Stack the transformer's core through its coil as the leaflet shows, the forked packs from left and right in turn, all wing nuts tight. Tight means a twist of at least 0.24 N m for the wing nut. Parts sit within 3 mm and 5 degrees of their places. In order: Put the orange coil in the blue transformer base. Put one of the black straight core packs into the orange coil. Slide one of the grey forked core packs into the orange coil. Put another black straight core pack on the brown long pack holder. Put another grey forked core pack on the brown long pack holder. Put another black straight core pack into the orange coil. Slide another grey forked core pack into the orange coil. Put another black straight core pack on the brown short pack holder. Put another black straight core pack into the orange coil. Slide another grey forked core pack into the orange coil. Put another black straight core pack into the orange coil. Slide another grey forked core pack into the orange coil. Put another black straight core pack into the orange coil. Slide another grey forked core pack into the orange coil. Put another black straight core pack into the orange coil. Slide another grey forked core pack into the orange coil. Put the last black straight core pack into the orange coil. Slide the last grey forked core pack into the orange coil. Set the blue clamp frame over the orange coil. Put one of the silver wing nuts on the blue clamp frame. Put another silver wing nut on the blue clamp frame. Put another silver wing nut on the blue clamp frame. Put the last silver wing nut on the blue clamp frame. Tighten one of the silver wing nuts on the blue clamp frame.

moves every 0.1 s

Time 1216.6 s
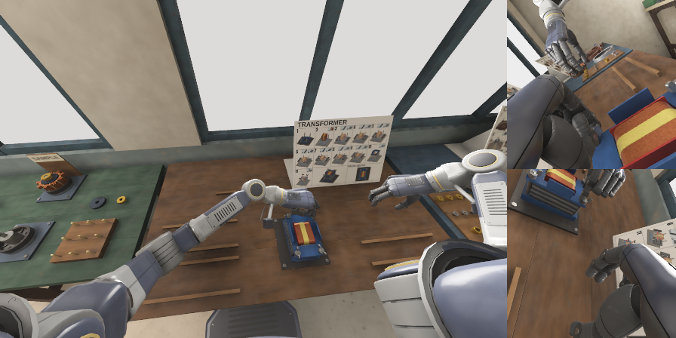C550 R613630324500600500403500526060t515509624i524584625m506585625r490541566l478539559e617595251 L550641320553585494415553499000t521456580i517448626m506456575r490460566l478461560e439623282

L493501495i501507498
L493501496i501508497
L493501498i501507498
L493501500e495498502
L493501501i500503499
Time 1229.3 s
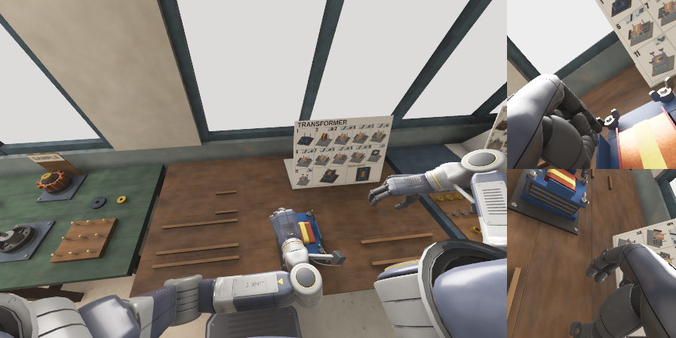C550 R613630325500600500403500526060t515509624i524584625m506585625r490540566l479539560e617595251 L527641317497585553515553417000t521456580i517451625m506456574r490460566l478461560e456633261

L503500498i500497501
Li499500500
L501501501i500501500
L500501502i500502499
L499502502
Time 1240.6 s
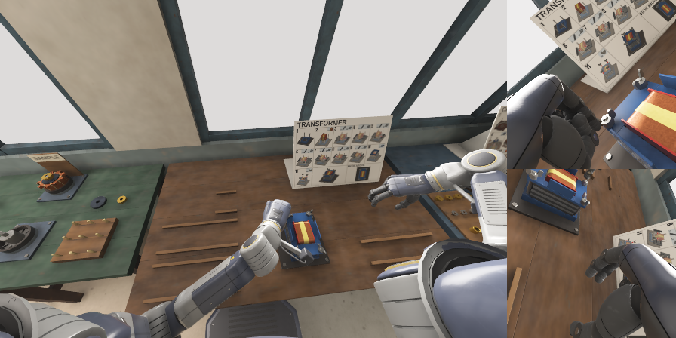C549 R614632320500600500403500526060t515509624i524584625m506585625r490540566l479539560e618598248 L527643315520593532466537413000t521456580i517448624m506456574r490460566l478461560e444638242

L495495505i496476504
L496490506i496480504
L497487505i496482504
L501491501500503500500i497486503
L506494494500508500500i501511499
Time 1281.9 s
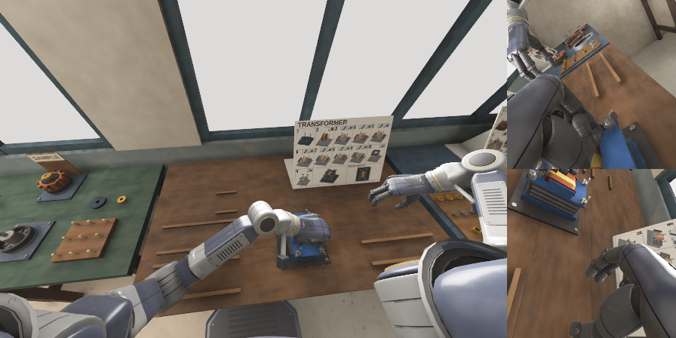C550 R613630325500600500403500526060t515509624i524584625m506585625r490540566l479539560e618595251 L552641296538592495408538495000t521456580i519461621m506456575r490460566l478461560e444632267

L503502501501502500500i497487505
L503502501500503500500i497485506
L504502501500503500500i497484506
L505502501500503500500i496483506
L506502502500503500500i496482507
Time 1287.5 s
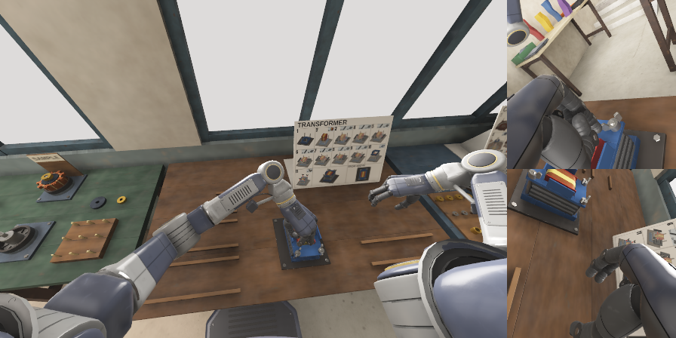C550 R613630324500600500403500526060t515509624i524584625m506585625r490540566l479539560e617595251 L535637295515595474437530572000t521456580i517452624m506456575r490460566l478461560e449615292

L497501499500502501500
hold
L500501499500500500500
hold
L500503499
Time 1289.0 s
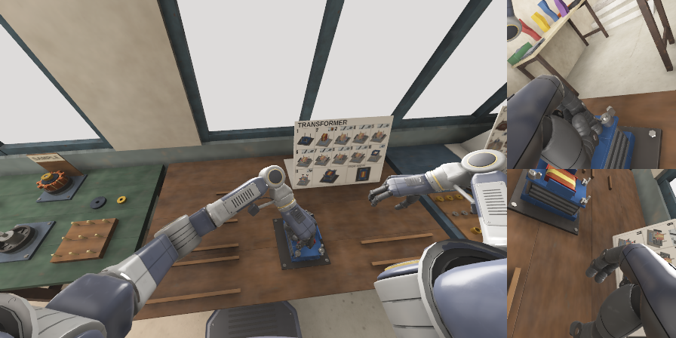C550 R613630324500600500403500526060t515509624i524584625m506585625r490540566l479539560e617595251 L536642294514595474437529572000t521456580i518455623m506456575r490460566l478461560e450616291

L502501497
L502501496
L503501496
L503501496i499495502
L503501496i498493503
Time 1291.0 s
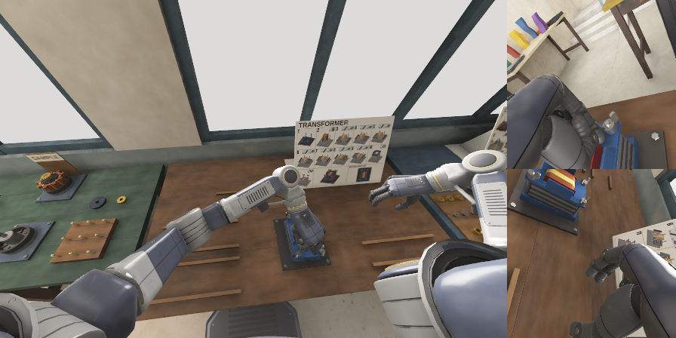C550 R613630324500600499403501526060t515509624i524584625m506585625r490540566l479539560e618595250 L539642291509595472451529582000t521456580i520468616m506456575r490460566l478461560e459611294

L508502490500504499500i494466512
L508502490
Li494465512
Li493462513
Li493461514
L506502491i493460514
hold
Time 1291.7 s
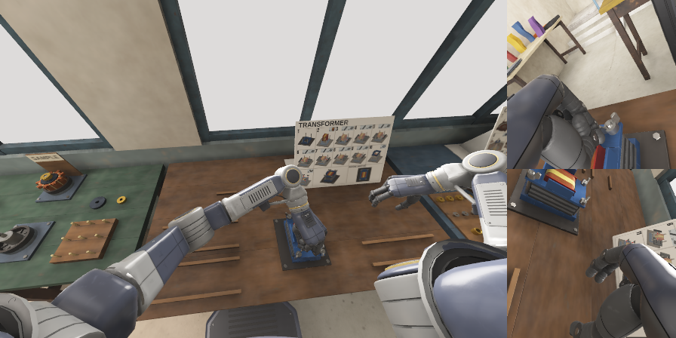C550 R614630324500600499403501526060t515509624i524584625m506585625r490540566l479539560e618595250 L540641291508595471453529584000t521456580i521469614m506456575r490460566l478461560e460611294

Li493459514
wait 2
L501503495i492459514
L496503499i492458514
L493504501
L492504501e494498503
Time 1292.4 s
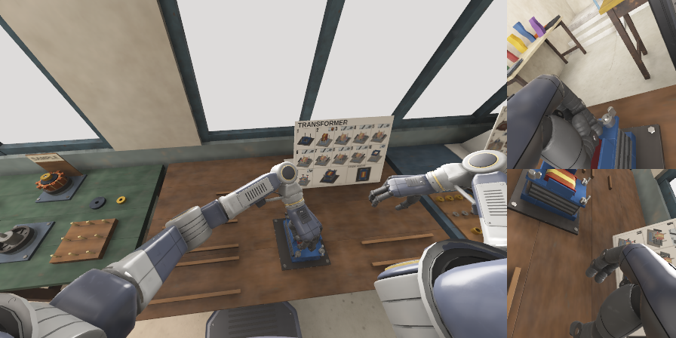C550 R613630324500600499403500526060t515509624i524584625m506585625r490540566l479539560e618595250 L537641294509595471453529583000t521456580i518454623m506456575r490460566l478461560e458611295

L494499498i494468506
L498493494i496477504
L500488492i497482504
L501486494500500500500i497484504
L502492499500494499500i498488503
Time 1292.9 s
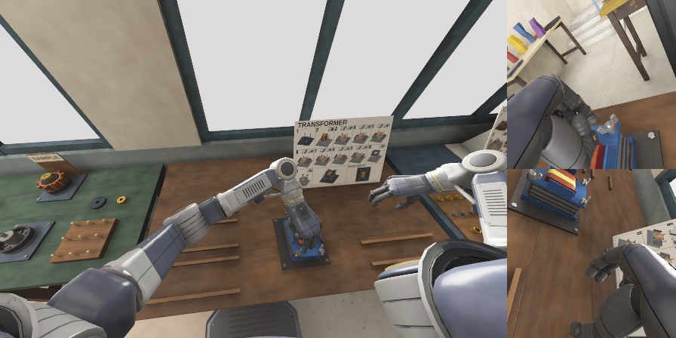C550 R613630324500600500403500526060t515509624i524584625m506585625r490540566l479539560e617595250 L536636294509595472453529583000t521456580i514434628m506456575r490460566l478461560e457609297

L501498505500487499500i502512498
L500500509499483499500i503519496
L500500509499483498500i502514497
L501501508500483498500i501507498
L501501507500483499500i500502499
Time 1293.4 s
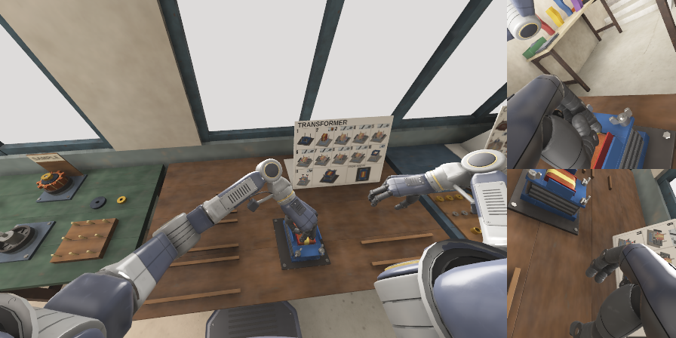C550 R613630324500600500403500526060t515509624i524584625m506585625r490540566l479539560e617595251 L537636299520595475430531564000t521456580i517451625m506456575r490460566l478461560e449615292

L501501508500483499500
L502501508500484498500i500501500
L501501507500484498500i500500501e489509490
L500502507500483499500
L500502507500483499500
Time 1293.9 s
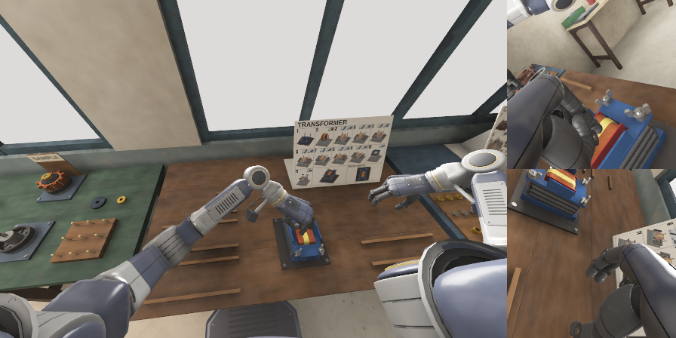C550 R613630324500600500403500526060t515509624i524584625m506585625r490540566l479539560e617595251 L538636304529594482414533539000t521456580i517453624m506456575r490460566l478461560e443621286

L501501506500483499500
L501500506500483498500
L501501507501483498500
L502501507501484499500
L502501507500484499500
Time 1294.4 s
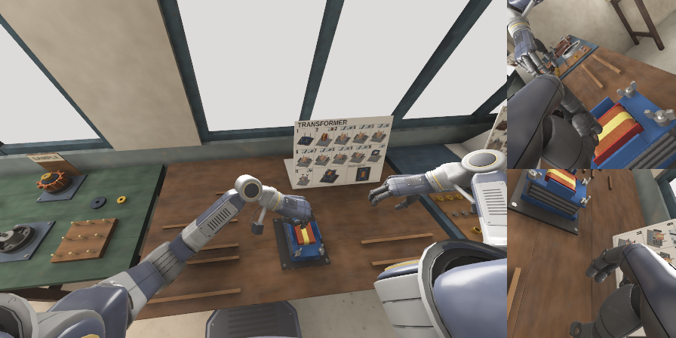C550 R613630325500600500403500526060t515509624i524584625m506585625r490540566l479539560e617595251 L540637309535593493407535510000t521456580i518454624m506456575r490460566l478461560e440627277

L502501507500483499500
L502501507500483498500
L502501507500483498500
L501501508500483499500
L502501508500484499500
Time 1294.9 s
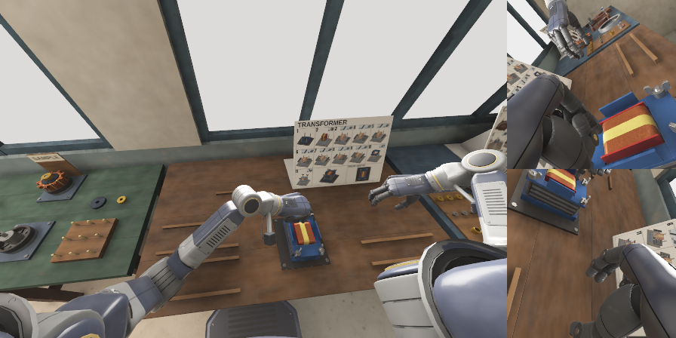C550 R613630325500600500403500526060t515509624i524584625m506585625r490540566l479539560e617595251 L541637314538593504410538479000t521456580i518454624m506456575r490460566l478461560e441631268

L502501507500484499500
L502501506501483499500
L502501507501483498500
L503501507500483498500
L503501507500483499500
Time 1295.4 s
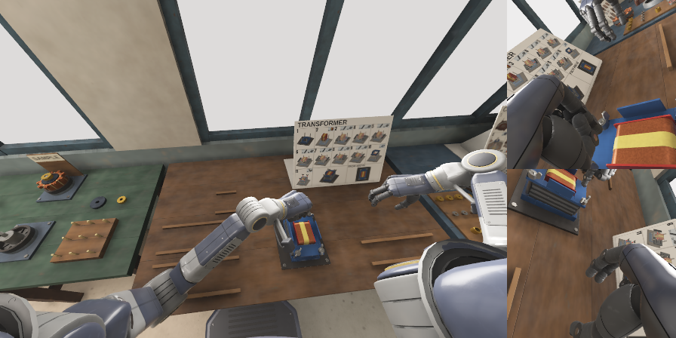C550 R613630325500600500403500526060t515509624i524584625m506585625r490540566l479539560e617595251 L543637319537592515422540452000t521456580i518454624m506456575r490460566l478461560e443633262

L503502507500483499500
L502502506500484499500
L501501503501490499500
hold
hold
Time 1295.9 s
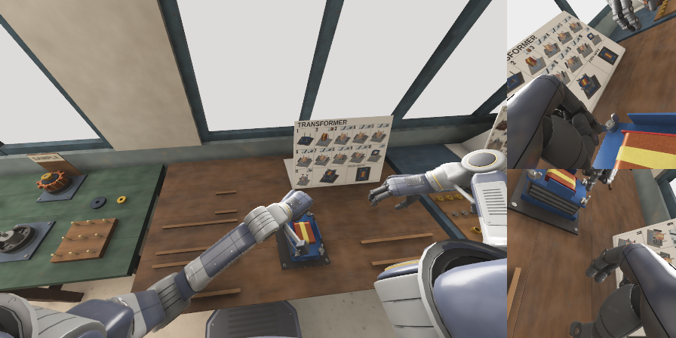C550 R613630325500600500403500526060t515509624i524584625m506585625r490540566l479539560e617595251 L544637322535591523432541439000t521456580i518454624m506456575r490460566l478461560e445634260

hold
L499502500
L499504501499500500500
L499505501
L499506500
L499506499
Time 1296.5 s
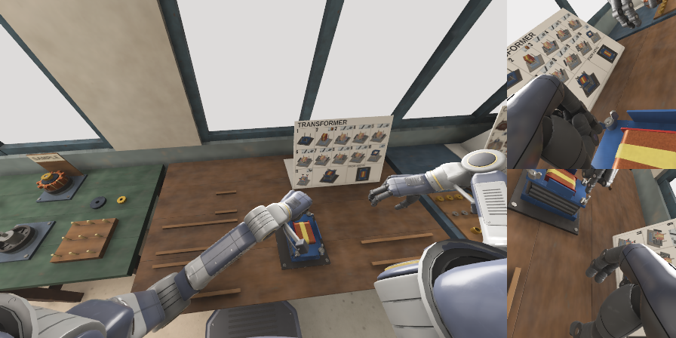C550 R613630325500600500403500526060t515509624i524584625m506585625r490540566l479539560e617595251 L544639322535591522432540438000t521456580i518454624m506456575r490460566l478461560e445634259

L499506499
L499507500
L500505500
L500502501
L500500501
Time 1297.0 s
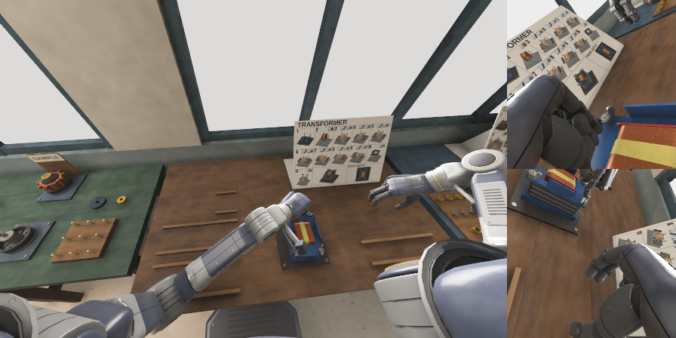C550 R613630325500600500403500526060t515509624i524584625m506585625r490540566l479539560e617595251 L544641323535591522432540438000t521456580i518454624m506456575r490460566l478461560e445634259

L500500501
L501500501
L501500501
L501500501
L501501501
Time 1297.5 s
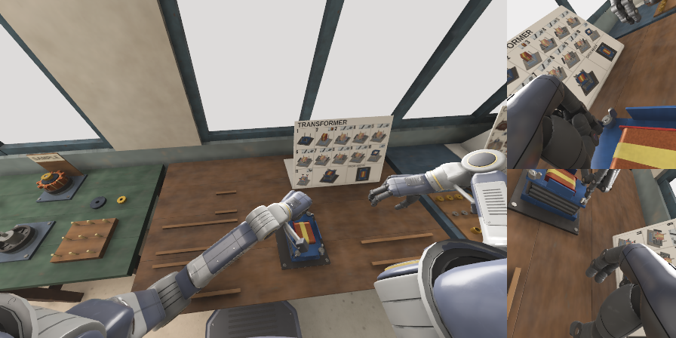C550 R613630325500600500403500526060t515509624i524584625m506585625r490540566l479539560e617595251 L545641324535591522432540438000t521456580i518455624m506456575r490460566l478461560e446634260

L501501502
L502501502i499497501
L502501502
L502502503
L502502503500501500500
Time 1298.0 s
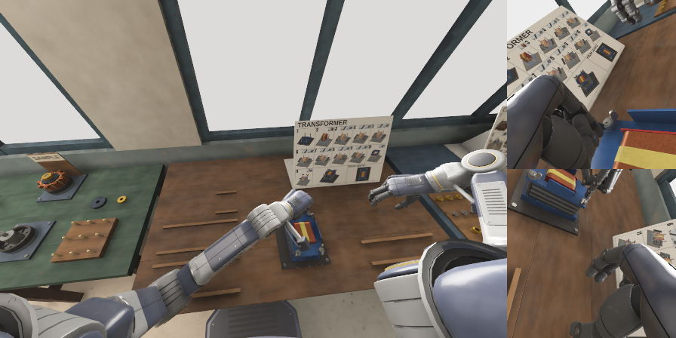C549 R613630325500600500403500526060t515509624i524584625m506585625r490540566l479539560e618595252 L546641325535591522432540439000t521457581i518459622m506456575r490460566l478461560e446633262

L502502504500503500500i499492503
L503502504501504500500i498491503
L503502504501503500500i498488504
L502503504500503500500
L503502504500504500500i497484506
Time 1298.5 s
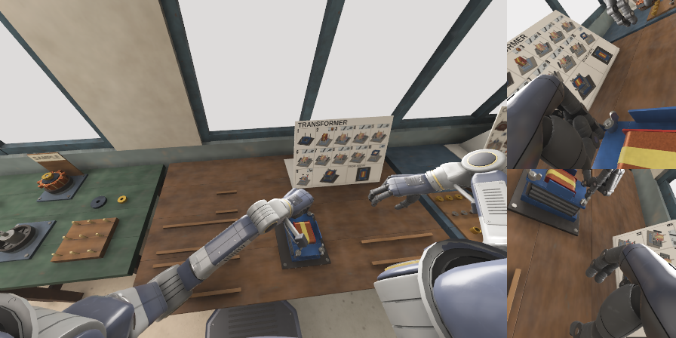C549 R613629325500600500403500526060t515509624i524584625m506585625r490540566l479539560e618595252 L547641326536591519428540443000t521458581i519462621m506456575r490460566l478461560e447632265

L504502505500504500500i497483506
L504502506501504500500i497481506
L504503506501503499500
L504503506501503499500i496478508
L505503507500504500500i496475508
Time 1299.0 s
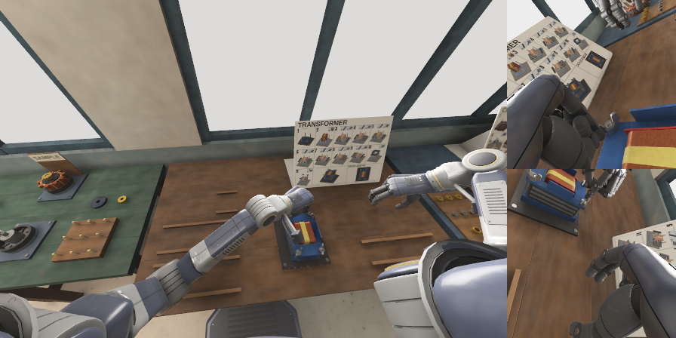C549 R613629325500600500403500526060t515509624i524584625m506585625r490540566l479539560e618595252 L548641327537591517424540448000t521458581i519464619m506456575r490460566l478461560e446631268

L506503508500503500500i495473508e498494514
L505503507501502499500
Li494469509
Li494468509
Li494466509
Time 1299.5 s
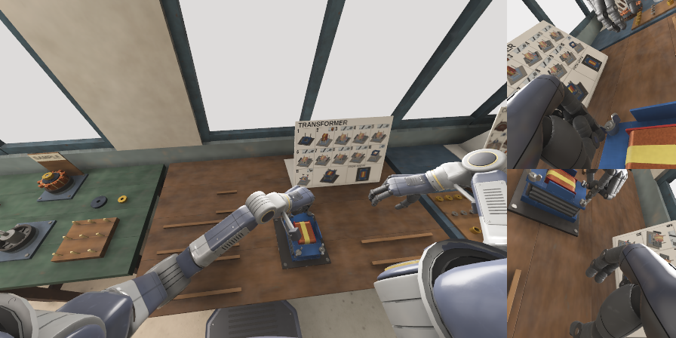C550 R614631320500600500403501525060t515509624i524584625m506585625r490540566l479539560e619596247 L549642322538591515423540451000t521458581i520465619m506456575r490460566l478461560e446631265

Li494464509
hold
Li494463509
hold
Li494463509
Li494462509
hold
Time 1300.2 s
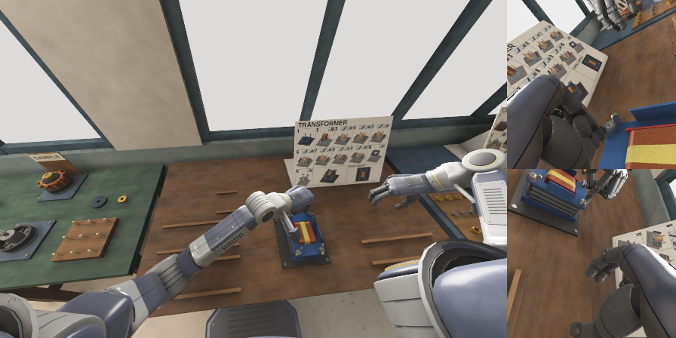C550 R614630320500600500403501525060t515509624i524584625m506585625r490540566l479539560e619596247 L549642322538591515423540451000t521458581i519464619m506456575r490460566l478461560e446631265

L503503504i493461509
L498504500
L495504497i494462508
L493504495i494463507
L495502496i494464504
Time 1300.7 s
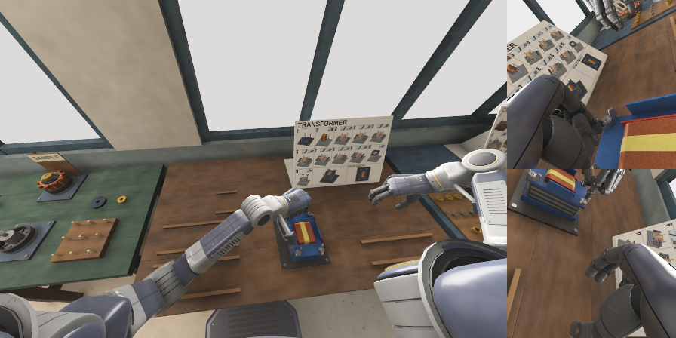C549 R613630325500600500403500526060t515509624i524584625m506585625r490540566l479539560e618595252 L545641324538591515423540451000t521456580i517451625m506456575r490460566l478461560e443632266

L499499499
L502496501i496474502
L502492502
L499488501501499499500i496476502
L495487501501497499500i497477502
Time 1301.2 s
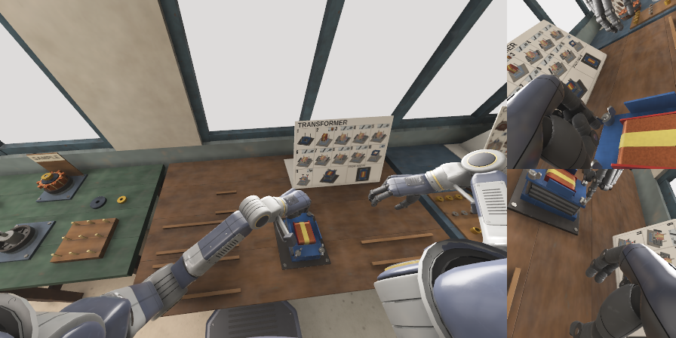C550 R613630325500600500403500526060t515509624i524584625m506585625r490540566l479539560e618595251 L544640323537592515422540451000t521456580i516445627m506456575r490460566l478461560e443632265

L489490500501496499500i497479501
L483495498501495500500i499496500
L477498494500493500500i502516498
L472500493500492500500i503519497
L474501493500493500500i502514497
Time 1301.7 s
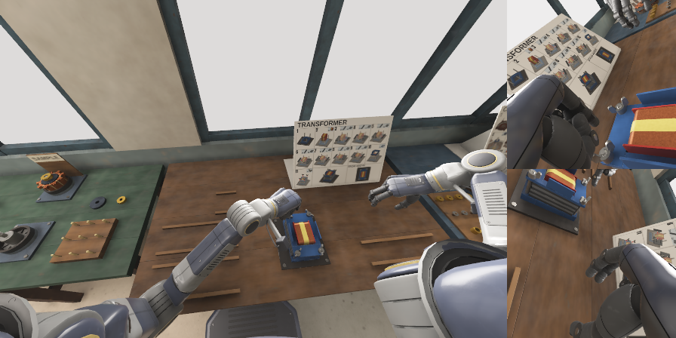C550 R613630324500600500403500526060t515509624i524584625m506585625r490540566l479539560e617595251 L533637322536591520429541443000t521456580i516444627m506456575r490460566l478461560e441635253

L478502494500494500500i501508498
L483502495500495500500
L487502497500496500500
L492501498
L496501498501499500500
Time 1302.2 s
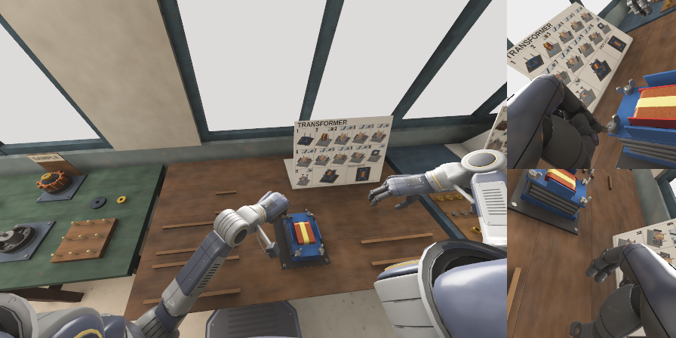C550 R613630325500600500403500526060t515509624i524584625m506585625r490540566l479539560e617595251 L525637320534591523434541437000t521456580i517452625m506456575r490460566l478461560e442636242

hold
hold
hold
L500502499499500500500
L500504499
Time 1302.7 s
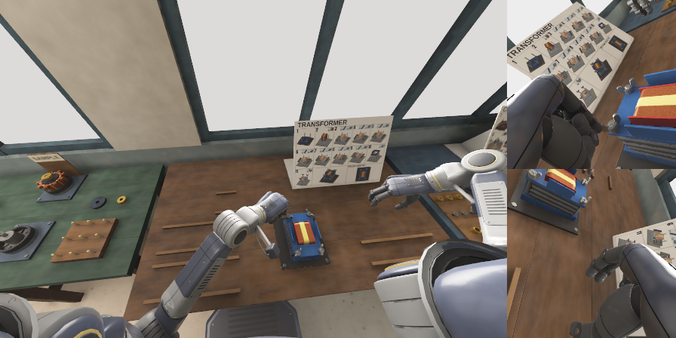C550 R613630325500600500403500526060t515509624i524584625m506585625r490540566l479539560e617595251 L525637320534591523434541437000t521456580i517452625m506456575r490460566l478461560e442636242

L500506499
L499507499500501501500
L499507499
L499506500500500500500
L499506500
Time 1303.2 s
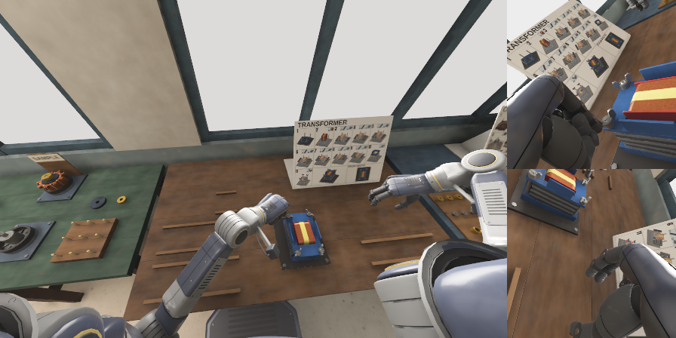C550 R613630325500600500403500526060t515509624i524584625m506585625r490540566l479539560e617595251 L526640320534591523433540437000t521456580i517452625m506456575r490460566l478461560e442636241

L500504500
L501502501
L501501501
L501501501
L501501501
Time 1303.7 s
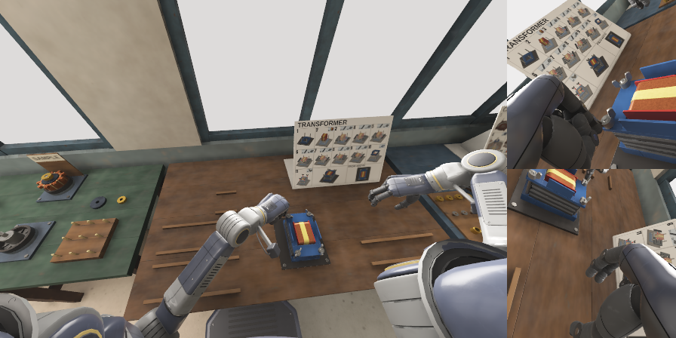C550 R613630325500600500403500526060t515509624i524584625m506585625r490540566l479539560e617595251 L526641321534591523433540437000t521456580i517454624m506456575r490460566l478461560e442636242

L501501501
L501501501i499497501
L501501502i499496502
L501501502i499494502
L501501503
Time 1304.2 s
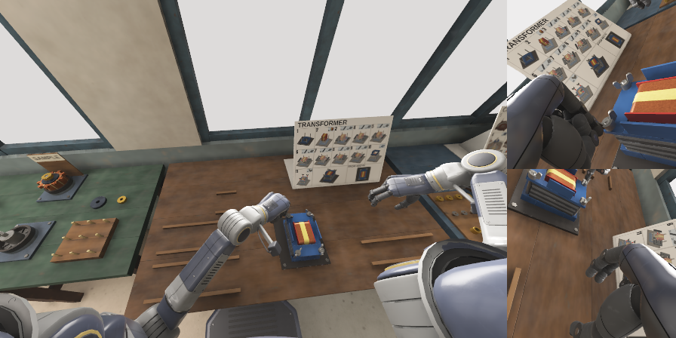C549 R613630325500600500403500526060t515509624i524584625m506585625r490540566l479539560e617595252 L527641322534591523433540437000t521456580i518457623m506456575r490460566l478461560e442636244

L502501503i499493502
L502502503
L502502503
L502502504i498490504
L502502504i498489504
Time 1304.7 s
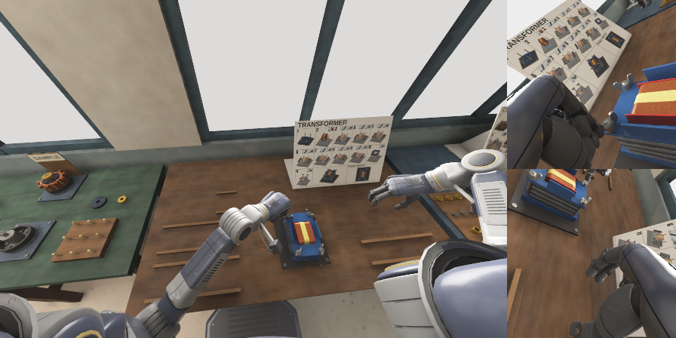C549 R613630325500600500403500526060t515509624i524584625m506585625r490540566l479539560e618595252 L528641323534592522433540437000t521458581i519460621m506456575r490460566l478461560e442636246

L503503505i498487505
L503503505i497484506
Li497482507
L502503504i496480507
Li496479507
Li496477508
Li496476508
Li496474508
L503503505i495472508
